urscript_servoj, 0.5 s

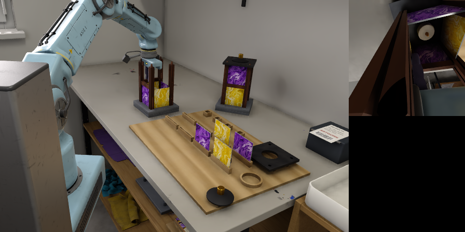R joints 4 59 -24 62 2 75 8, 701 -168 122, 0 0 -100, -83 -56 0, 9. Torso joints 593. Base. Camera -494 -298 504, 91 1 -42, 3 -100 3
servoj([0.0682, 1.0235, -0.4199, 1.0798, 0.0312, 1.3166, 0.1315])
rq_move(223)
set_torso([0.593])
set_base([0.000, 0.000, 0.0000])

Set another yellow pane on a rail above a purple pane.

rq_move(170)
set_base([0.000, 0.000, -0.0003])
